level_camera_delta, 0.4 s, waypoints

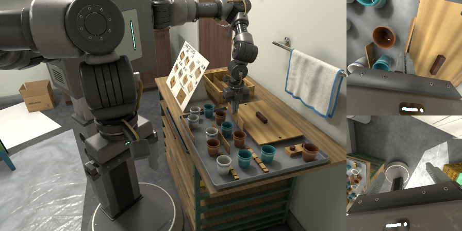R -107 359 347, 0 100 0, -70 0 -72, 110. L 248 631 1019, 0 100 0, 99 0 17, 2. Base. Camera 718, -3 53 85, 100 7 0

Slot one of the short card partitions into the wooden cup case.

R500500500 L511448523500516500498 B500500500
